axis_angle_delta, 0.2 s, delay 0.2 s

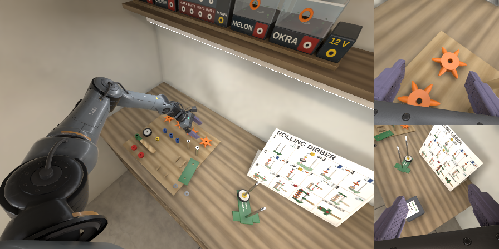R 543 -398 553, 30 66 -69, 94 -10 32, 94. L 541 487 87, 51 -49 -71, -69 -72 0, 94. Base. Camera 200 63 838, 32 52 -79, 85 -53 0

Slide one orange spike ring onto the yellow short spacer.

right position: 0.0 0.0 0.0
left position: -1.2 3.7 -3.0; rotation: 0.71 -0.02 0.71 0.1
base: 0.0 0.0 0.0
